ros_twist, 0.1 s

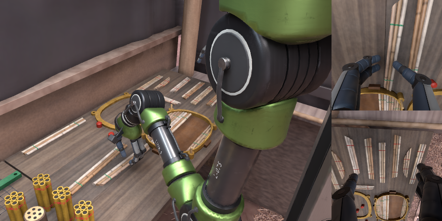R 362 -639 162, 0 0 -100, -100 0 0, 126, tips 0 -75 146, 12 74 147, -12 74 147. L 440 -21 44, -1 0 -100, 98 -19 -1, 26, tips 0 22 146, 12 -21 146, -12 -21 146. Base. Camera 52 601 675, 34 -78 -53, -90 -43 5

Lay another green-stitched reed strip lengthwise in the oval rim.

right_twist: {linear: {x: 0.000, y: 0.000, z: 0.000}, angular: {x: 0.00, y: 0.00, z: 0.00}}
right_gripper: {position: 0.126}
right_thumb: {thumb_x: 0.000, thumb_y: 0.000, thumb_z: 0.000}
right_index: {index_x: 0.000, index_y: 0.000, index_z: 0.000}
right_middle: {middle_x: 0.000, middle_y: 0.000, middle_z: 0.000}
left_twist: {linear: {x: 0.018, y: -0.005, z: -0.020}, angular: {x: 0.00, y: 0.00, z: 0.00}}
left_gripper: {position: 0.038}
left_thumb: {thumb_x: 0.000, thumb_y: 0.000, thumb_z: 0.000}
left_index: {index_x: 0.000, index_y: 0.000, index_z: 0.000}
left_middle: {middle_x: 0.000, middle_y: 0.000, middle_z: 0.000}
cmd_vel: {linear: {x: 0.000, y: 0.000}, angular: {z: 0.00}}
